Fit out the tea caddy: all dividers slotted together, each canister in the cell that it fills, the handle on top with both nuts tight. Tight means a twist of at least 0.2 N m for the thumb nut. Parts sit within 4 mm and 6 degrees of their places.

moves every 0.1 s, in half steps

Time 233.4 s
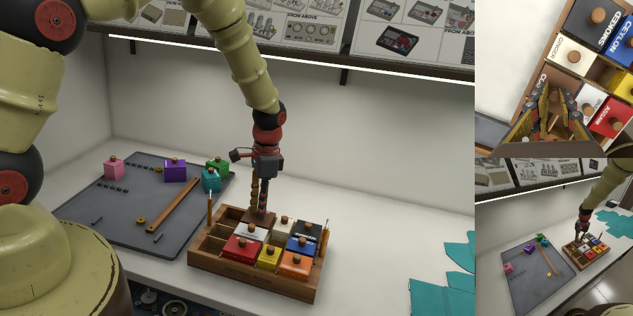C526 R523644467500600500516500401018e473496418

hold
hold
hold
hold
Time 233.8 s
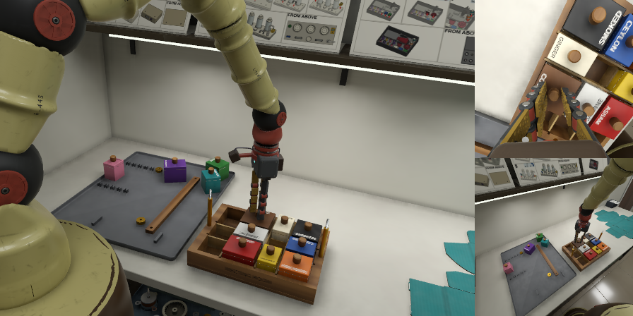C526 R523644467500600500516500401030e473496418

R500498496
hold
hold
hold
R498472500
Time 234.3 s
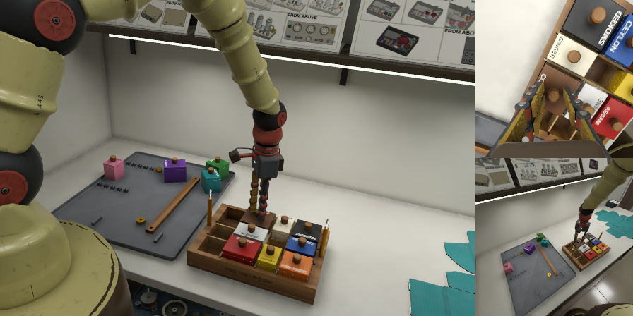C526 R523644467500600500516500401034e473496418

R494452503
R472446517
R442464528
R422480543
